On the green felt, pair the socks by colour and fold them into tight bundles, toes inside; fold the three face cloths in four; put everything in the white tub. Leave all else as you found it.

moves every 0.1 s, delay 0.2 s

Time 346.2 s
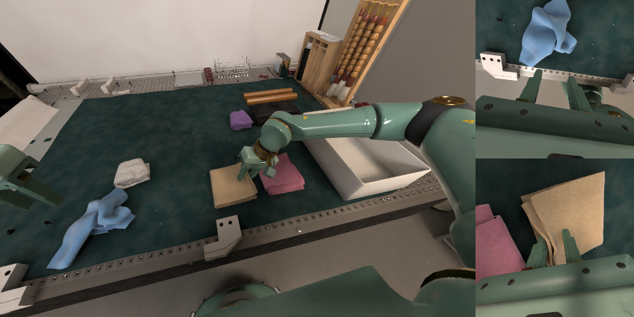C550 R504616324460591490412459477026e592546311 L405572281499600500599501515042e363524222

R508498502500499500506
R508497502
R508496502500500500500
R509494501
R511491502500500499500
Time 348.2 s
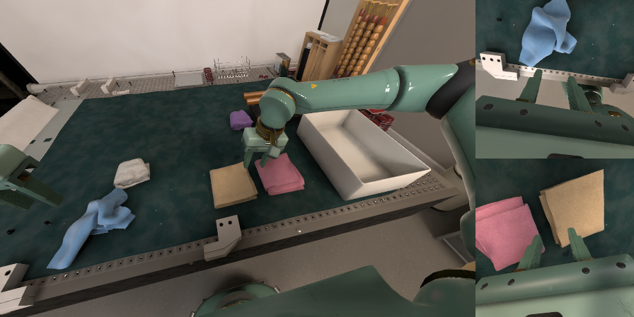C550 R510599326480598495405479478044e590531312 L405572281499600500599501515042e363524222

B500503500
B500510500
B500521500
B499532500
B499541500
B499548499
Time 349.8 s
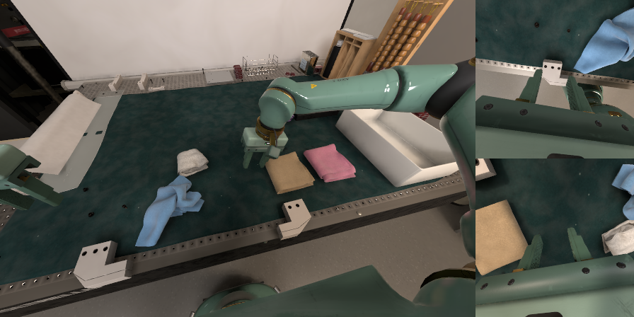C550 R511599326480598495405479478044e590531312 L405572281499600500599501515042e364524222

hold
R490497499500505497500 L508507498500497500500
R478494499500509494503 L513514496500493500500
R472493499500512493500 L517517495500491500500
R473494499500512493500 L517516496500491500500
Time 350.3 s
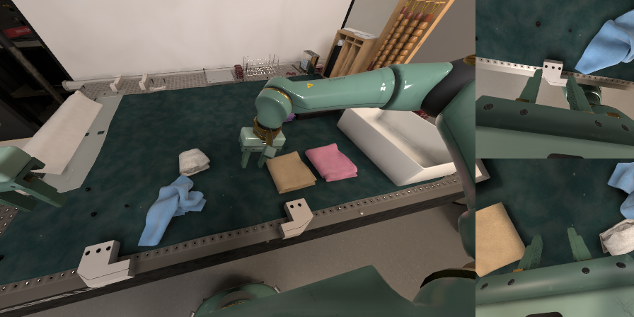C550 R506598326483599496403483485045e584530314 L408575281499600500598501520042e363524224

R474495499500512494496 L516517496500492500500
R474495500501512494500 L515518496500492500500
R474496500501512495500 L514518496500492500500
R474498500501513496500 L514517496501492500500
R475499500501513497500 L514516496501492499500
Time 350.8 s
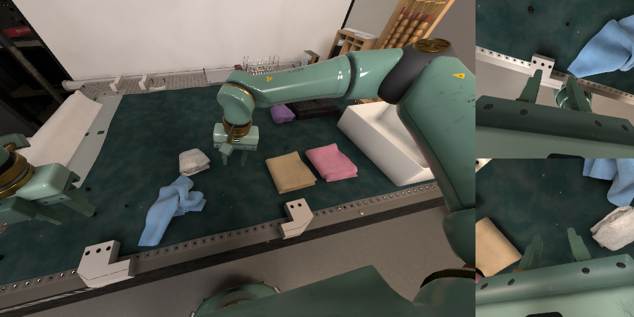C550 R492595326494600499400494507043e565527318 L416584279498600499594502535042e364525229

R475498500501513497500 L514516497500492499500
R474498500500512498503 L513517497500492500500
R474499500500513499500 L513517497500493500500
R474500499500514499496 L512517497501493499500
R473501499501514500500 L512518497501492499500
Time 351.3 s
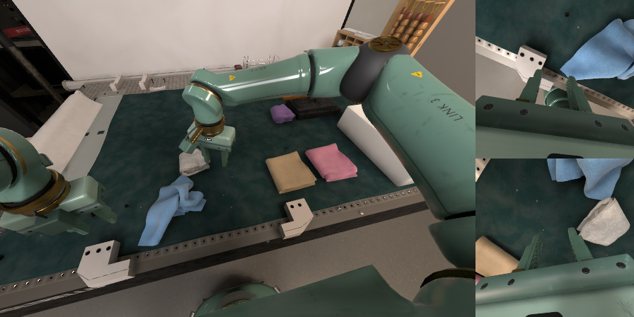C550 R479595326499600500405499530046e549527318 L423593277498600499588502548042e366527235

R470502499501514500500 L512518497501491499500
R470503500500515501500 L513519497501491499500
R471505500500516501500 L512520497501492498500
R472506499500516501500 L510520497502492498500
R473506499501514500503 L508520497502492498500
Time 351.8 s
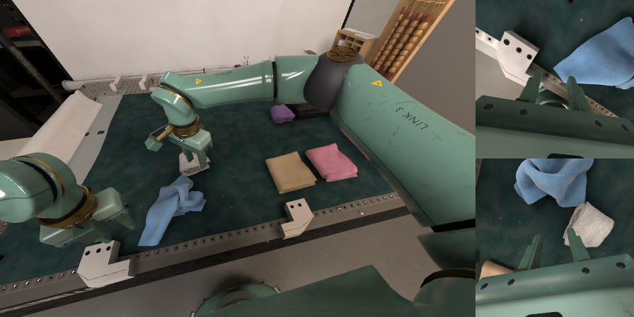C550 R464597325499600500416499555041e534530315 L429603276500600500580500560042e367531241

R475505499501513500500 L508519497501494498500
R481505499500512500496 L506517498501496499500
R486504499500510501500 L504515499501497499500
R490504499500508501500 L502514499
R493504499501506500506 L501513499
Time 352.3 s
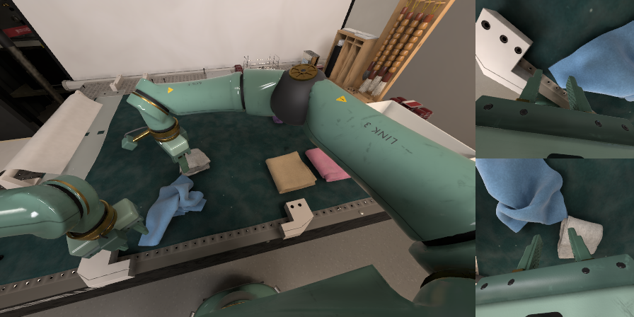C550 R452600325500600500431500572044e522534311 L433613275502600502573497568042e368536244

R494504499501505500500 L500513500
R495503499500505500500 L500512500
R497503500500504500500 L501511500
R498503500500503500500 L501509500
hold
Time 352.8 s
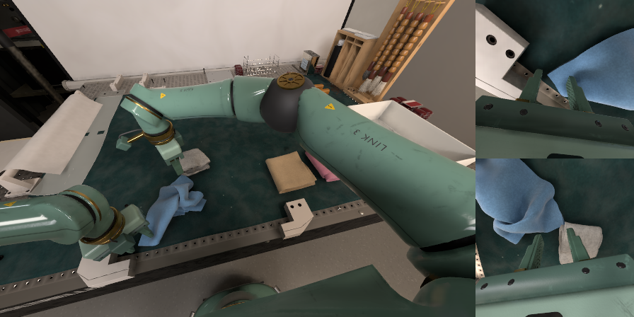C550 R449602325500600501438499579040e518536309 L433620276502600503573496568042e369540245

L500502499
hold
hold
L501501500499500501491
L502501501499500501483
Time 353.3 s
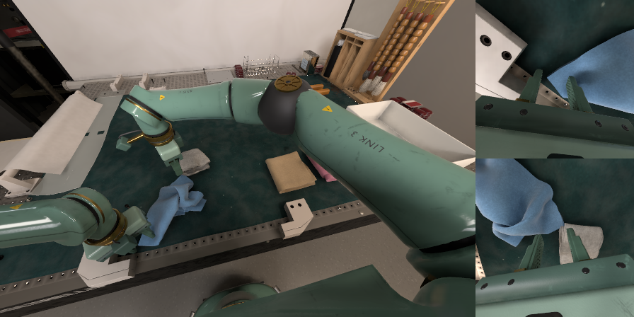C550 R449602325500600501439499580040e518536309 L433621276503600503573496568042e369541245

L501501501
L500501501499500501490
L501501501499500501490
L501501501499500501492
L501501501
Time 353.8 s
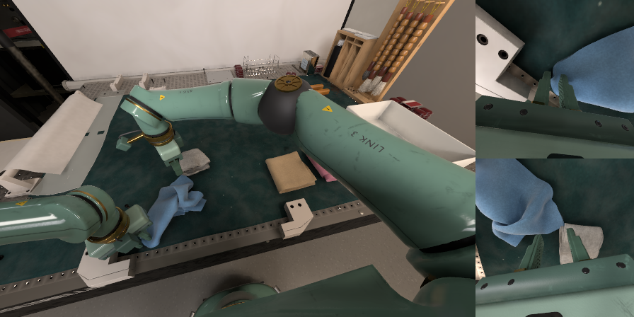C550 R449602325500600501439499580040e518536309 L434621276502600502573497568015e369541248

L501501501
L501501501
L502501502
hold
hold
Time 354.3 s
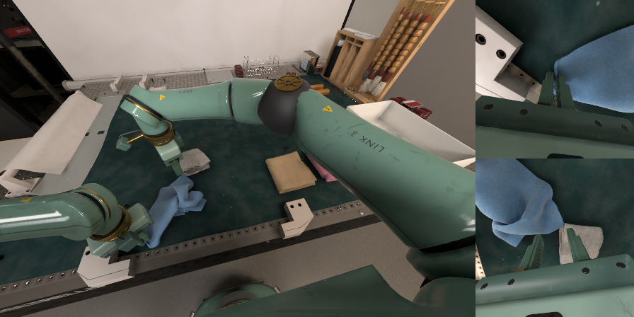C550 R449602325500600501439499580040e518536309 L434621277501600501573498568006e370541249

hold
L500494500499502500500
L500487499499504500500
L499483498498506500500
L499483497498507500500
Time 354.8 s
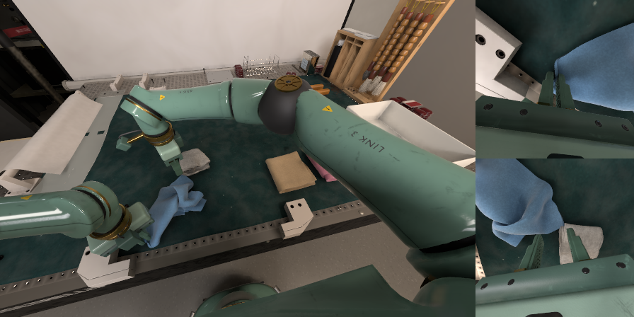C550 R449602325500600501439499580040e518536309 L434618277501600501575499566006e370539249

L499484498498507499500
L498484498498508499500
L498483497498509499500
L498483496498510498500
L497484495499511498500
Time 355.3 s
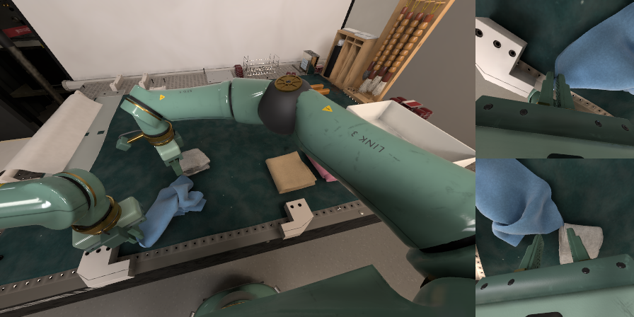C550 R449602325500600501439499580040e518536309 L433610276502600497583500555006e369534246

L497484494499511497500
L497484493499512497500
L496484493499513497500
L496485493499513497500
L497486493498513497500
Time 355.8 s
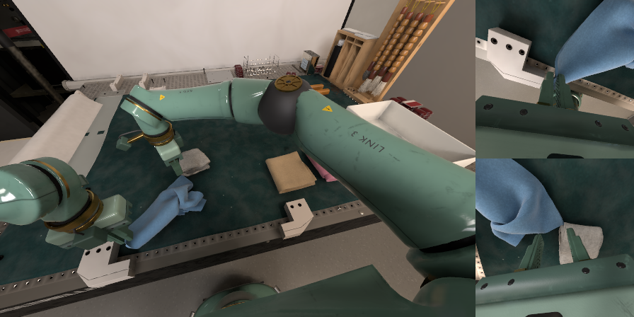C550 R449602325500600501439499580040e518536309 L432601273507600495593496537006e366532239

L497488493499513497500
L497489493499513497500
L497490493499513498500
L497490493499514498500
L497491493500514497500
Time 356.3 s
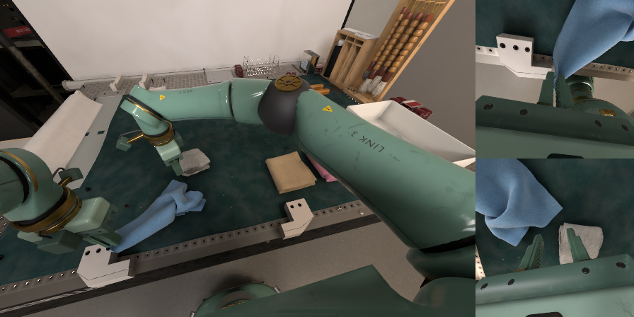C550 R449602325500600501439499580040e518536309 L430595269510599491599491514006e365530233

L498492494500513497500
L498494496500508499500
hold
hold
L501500499499500500500
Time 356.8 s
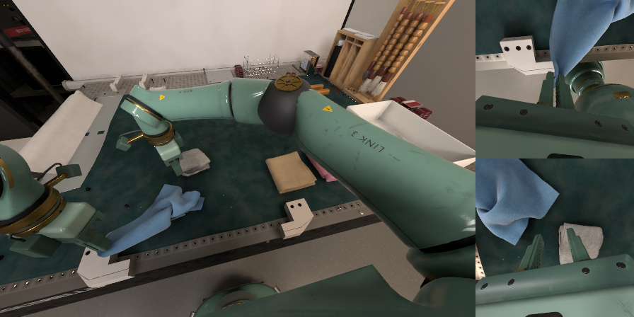C550 R449602325500600501439499580040e518536309 L429592267512599489599488496006e364530230

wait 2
L500500500
hold
R497501498499501501503
R488506494496502504500
R480511490494503506495
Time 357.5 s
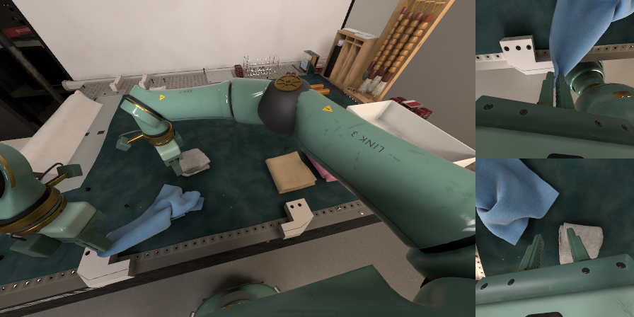C550 R449602325500600500439499580042e518537309 L429592267512599488599488496006e364530230

R477513489493504507500
R478512490493504506500
R481512492495503506500
R485512493496502505500
R489512495497502503500
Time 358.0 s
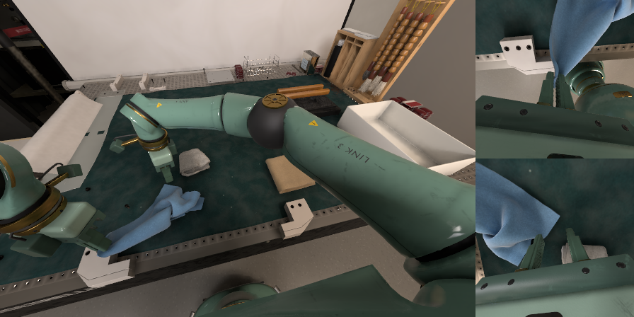C550 R439608320490599490444503583038e512544304 L429592267512599488599488496006e364530230

R493512497498501502500
R497512499
R500512499
R500511500
R500512500
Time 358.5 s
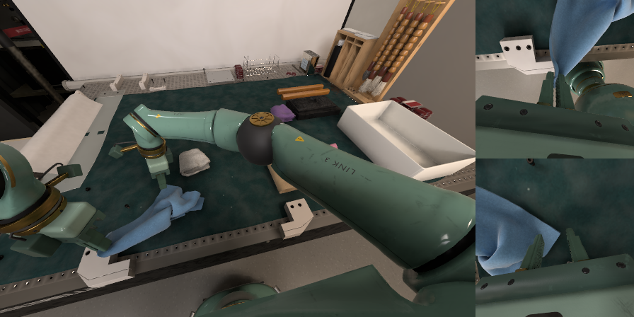C550 R434615318485598486446504584038e509549301 L429592267512599488599488496006e364530230

R500512500
R501510500
R500506499
hold
R500501499
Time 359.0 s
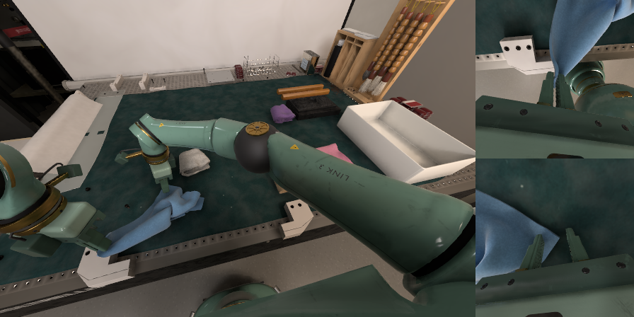C550 R434620319485598486446504584038e508552299 L429592267512599488599488496006e364530230

hold
R500501499500500500492
R501501498
R501501498500500500484
R501501498
R501501498501501501490
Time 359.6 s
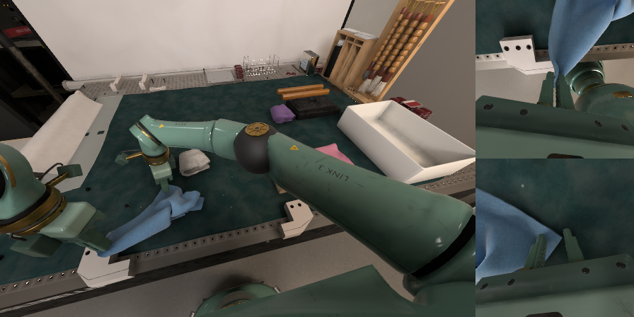C550 R435620318485598486446504584023e508552300 L429592267512599488599488496006e364530230

R501500498501501501490
R501500499501500501495
R502501498
R502501498501500500495
R502501498
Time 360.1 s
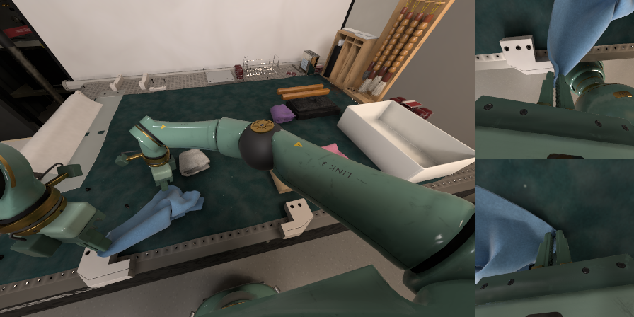C550 R435620317484598487446502584006e510552302 L429592267512599488599488496006e364530230

R502501499
hold
R501501499
R501501499
hold
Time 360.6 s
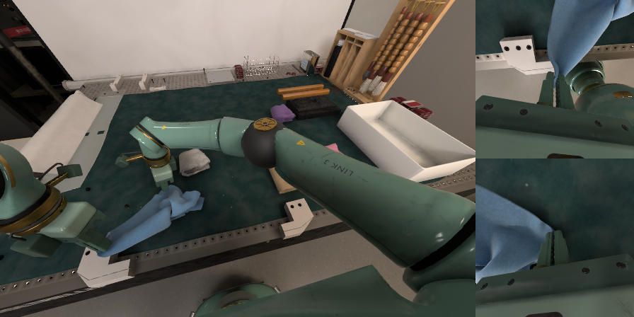C550 R436620317484598488446502584002e511552303 L429592267512599488599488496006e364530230

R501499499 L501498500501501500500
R502494499500500501500 L501495501501502500500
R504487498501500502500 L502492502502504499500
R506483498501500502500 L502491504502506499500
R507481498501500502500 L502490504502507499500e501494502
R507480498501501502500 L502489504503508499500e501492501
R509478499501501502500 L503487504503508498500
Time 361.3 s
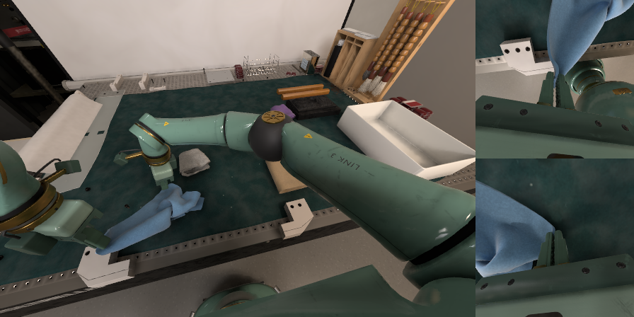C550 R437615316482598489446499584002e517549307 L429589268512599490599487489006e364529231

R511476499501501502500 L504486505504509498500
R513474499501501503500 L505484507504511497500
R517472499502501503500 L506481509505513497500
R520470498502502502500 L506479509506513497500
R522470498501503502500 L507478509507514497500
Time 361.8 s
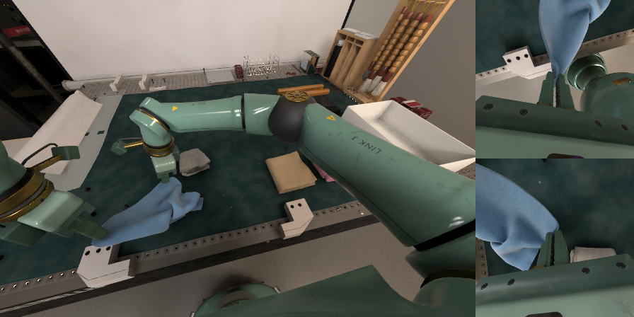C550 R443603316477597492448495585002e528542313 L431582271515599494595484472006e365525231

R522471498501503502500 L507479509507514496500
R523471499501503502500 L507480509507514497500
R524471499500504502500 L507481509507513497500
R524472499500504502500 L508481508507512498500
R524473499500503502500 L509482507506511498500
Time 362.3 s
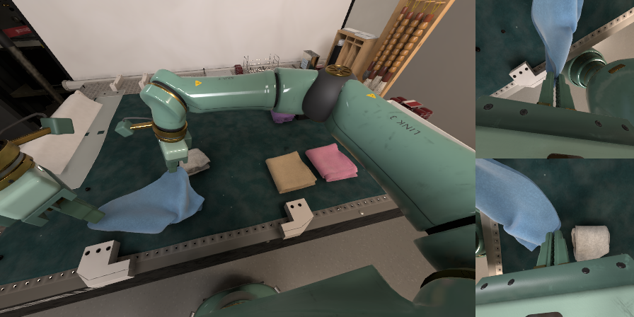C550 R454587315473596496453490588002e543533318 L434571276520598502583485447006e365523232

R525473498500503502500 L509483508506511499500
R526473498500503502500 L509483509506510499500
R528475497500503502500 L508483508507510499500
R528475496500503502500 L508484508507510499500
R528475495500504502500 L509485509506510499500
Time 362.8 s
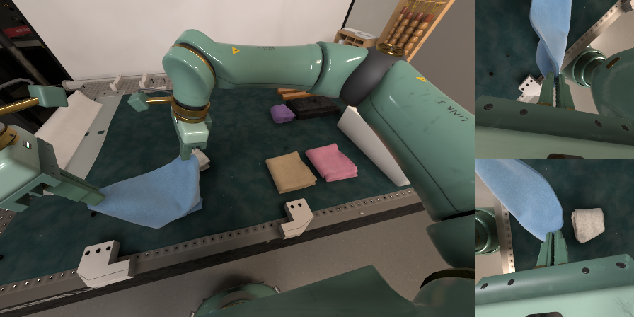C550 R467573314468595499459487590002e558527319 L438562281523597509571489430006e367520235

R529476496500504502500 L510485509506510499500
R529477497500503502500 L510486509506510499500
R528477496500503502500 L510486509507510500500
R528478495499504501500 L510487508507510500500
R528478495499504501500 L509487508507509500500
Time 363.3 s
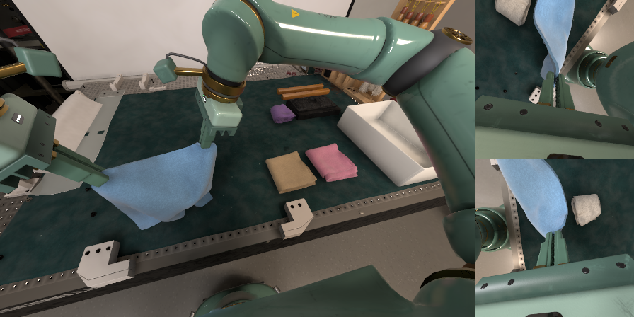C550 R482561313464593502465485592002e574522316 L443554286527595515557497418006e369517240

R528479495499503502500 L509488508506510500500
R527479495500503502500 L509488508506510500500
R527481495500504502500 L510488508507510500500
R526482494499504502500 L509489508507510500500
R527484494499504502500 L509490507506510500500
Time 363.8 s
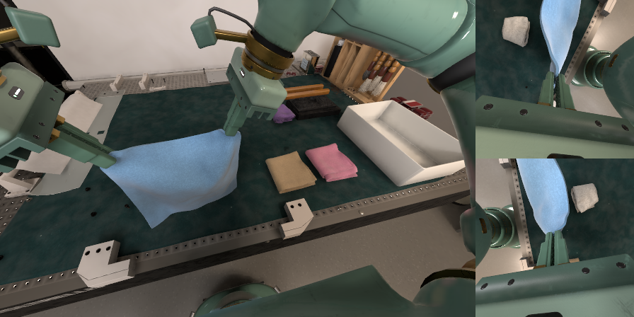C550 R496550310461592504471484595002e588520311 L448548290530593521541507409006e371516244

R524486495499503501500 L508491506506508500500
R514491497500502501500 L505495503504505500495
L502498501
hold
hold
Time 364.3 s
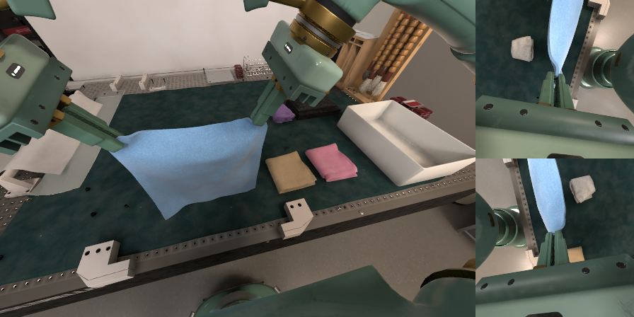C550 R507544308458591505477484596002e597519306 L451544293533591525528516405004e373516247

hold
hold
hold
hold
hold
